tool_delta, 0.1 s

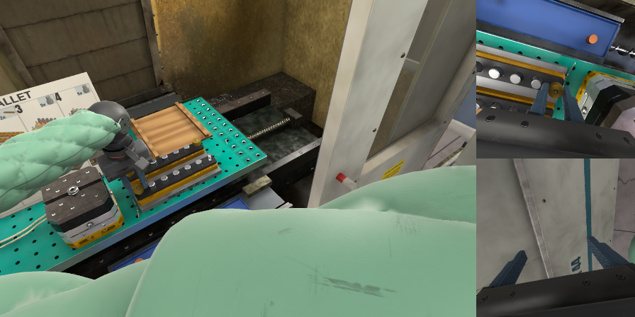R 513 843 405, -47 58 67, 36 81 -45, 110. L -286 550 475, 0 100 0, -81 0 -59, 25. Base. Camera 1568, -3 70 72, 100 4 0

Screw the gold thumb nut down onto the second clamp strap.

R500500500500500500500 L500500498500500559475 B500500500
